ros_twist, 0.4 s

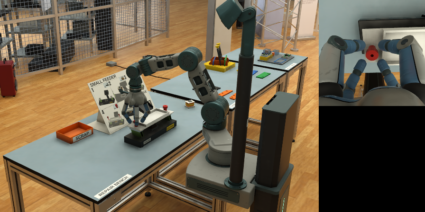R 562 -56 135, 0 0 -100, -79 -62 0, 42, tips 0 -31 158, 31 0 158, 0 30 157, -31 0 157. Base. Camera -512 1510 995, 47 -79 -38, -86 -51 0

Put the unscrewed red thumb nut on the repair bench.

twist: {linear: {x: 0.000, y: 0.000, z: 0.000}, angular: {x: -0.01, y: 0.00, z: -0.35}}
gripper: {position: 0.042}
thumb: {thumb_x: 0.000, thumb_y: 0.000, thumb_z: 0.000}
index: {index_x: 0.000, index_y: 0.000, index_z: 0.000}
middle: {middle_x: 0.000, middle_y: 0.000, middle_z: 0.000}
ring: {ring_x: 0.000, ring_y: 0.000, ring_z: 0.000}
cmd_vel: {linear: {x: 0.000, y: 0.000}, angular: {z: 0.000}}
